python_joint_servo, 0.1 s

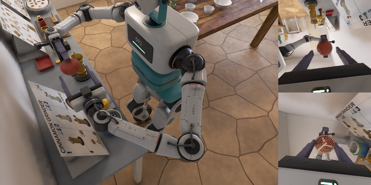R joints 59 60 -58 103 160 -53 11, 450 -76 340, 0 100 0, 0 0 -100, 82. L joints 72 49 -74 105 -18 37 -81, 451 -22 340, 0 -100 0, 100 0 0, 99. Torso joints 355. Base. Camera 501 545 896, -32 -50 -81, -84 54 0
right.servo_j([1.038, 1.043, -1.005, 1.793, 2.791, -0.920, 0.186])
right.gripper.move(0.082)
left.servo_j([1.253, 0.863, -1.284, 1.835, -0.316, 0.645, -1.408])
left.gripper.move(0.099)
torso.move(0.355)
base.move(0.000, 0.000, 0.000)

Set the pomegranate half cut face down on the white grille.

right.servo_j([1.039, 1.044, -1.004, 1.794, 2.793, -0.920, 0.186])
right.gripper.move(0.066)
left.servo_j([1.274, 0.814, -1.307, 1.831, -0.330, 0.595, -1.394])
